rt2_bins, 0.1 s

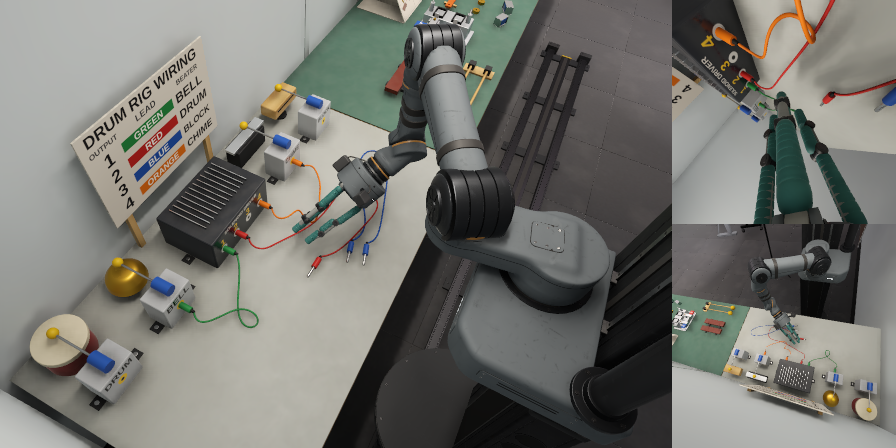R 518 -17 83, 47 67 -57, -32 -47 -82, 34. Base. Camera 223 520 980, 22 -53 -82, -89 -46 7

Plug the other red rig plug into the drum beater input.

0 122 124 126 128 127 142 188 128 128 128
